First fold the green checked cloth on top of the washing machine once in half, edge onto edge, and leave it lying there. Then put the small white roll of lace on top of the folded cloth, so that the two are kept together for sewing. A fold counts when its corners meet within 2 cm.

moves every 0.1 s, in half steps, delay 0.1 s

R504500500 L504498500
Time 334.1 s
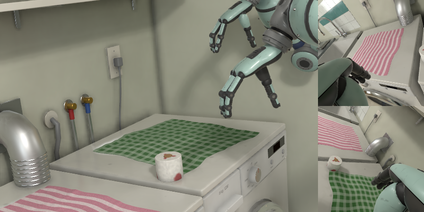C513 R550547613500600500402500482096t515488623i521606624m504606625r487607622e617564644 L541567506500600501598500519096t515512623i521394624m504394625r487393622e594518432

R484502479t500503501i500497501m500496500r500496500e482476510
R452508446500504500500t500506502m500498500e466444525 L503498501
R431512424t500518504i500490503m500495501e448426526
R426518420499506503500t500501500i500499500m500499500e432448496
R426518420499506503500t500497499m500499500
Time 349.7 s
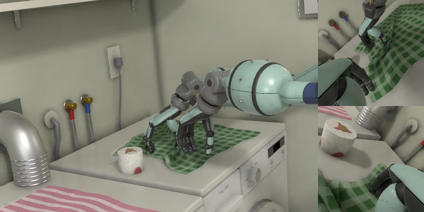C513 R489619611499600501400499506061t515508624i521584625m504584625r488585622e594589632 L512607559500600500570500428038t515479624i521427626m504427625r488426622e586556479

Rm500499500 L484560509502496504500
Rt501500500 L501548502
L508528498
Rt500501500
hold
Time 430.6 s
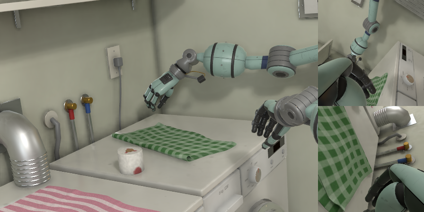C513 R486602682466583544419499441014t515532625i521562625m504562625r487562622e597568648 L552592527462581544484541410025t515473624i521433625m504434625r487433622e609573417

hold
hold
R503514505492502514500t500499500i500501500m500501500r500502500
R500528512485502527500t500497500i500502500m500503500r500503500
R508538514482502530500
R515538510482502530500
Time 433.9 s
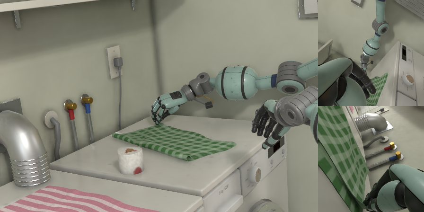C513 R485615683442576529424463446000t513549624i522549625m504550626r487547622e604582646 L552592527462581544484541410025t515473624i521433625m504434625r487433622e609573417

R499466473466500512500
R498468467464502513500
R495470462464502513500
R493472458461500512500e474504478 Le498502508
R497480465471500509500e475500479
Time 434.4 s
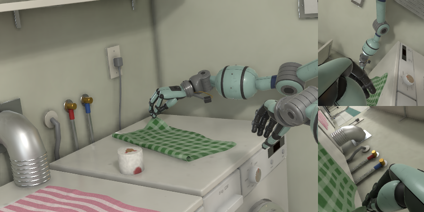C513 R483607676435575507429442461000t513550623i522548625m504550626r487547622e603584645 L552592527462581544484541410025t515473624i521433625m504434625r487433622e609573417

R502488483485500506500e479496482
hold
hold
hold
hold
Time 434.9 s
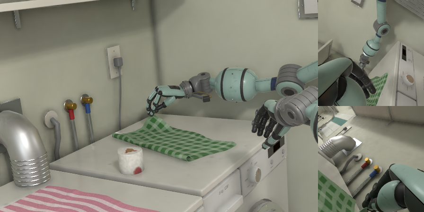C513 R481605671431573496432434468000t512550623i522547625m504551627r487547622e603585644 L552592527462581544484541410025t515473624i521433625m504434625r487433622e609572416

Rm502486492
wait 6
Rm504486493
hold
hold
hold
R510482501511498494500
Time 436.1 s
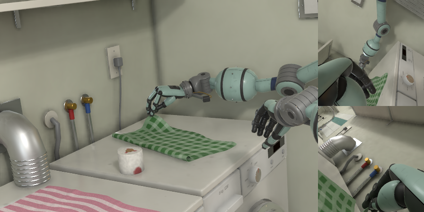C513 R481605671431573496432434468000t512552623i522547624m502551627r487547622e603585644 L552592527462581544484541410025t515473624i521433625m504434625r487433622e609572416

R515466506518494488500
R518458513524490485500
R521466514525490487500
R522472515525490487500
R519480514524490485500
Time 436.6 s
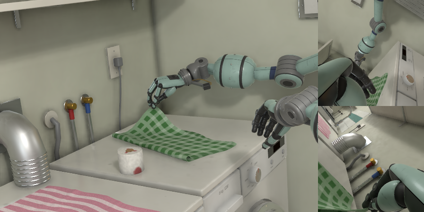C513 R484598674440579506428449453000t512552623i522547625m502551627r487547622e603578649 L552592527462581544484541410025t515473624i521433625m504434625r487433622e609572416

R518484515524490485500
R517490514525492487500
R515496510525492487500
R511500508522492486500
R509500504513494491500
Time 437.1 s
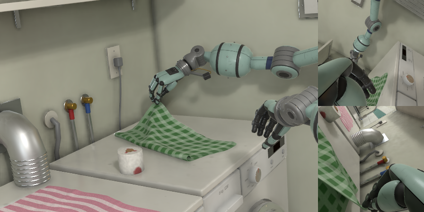C513 R487596679450584519427471438000t512552623i522547625m502551627r487547622e601570650 L552592527462581544484541410025t515473624i521433625m504434625r487433622e609572416

hold
hold
hold
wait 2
R501506490503502501500
R494514485504504503500
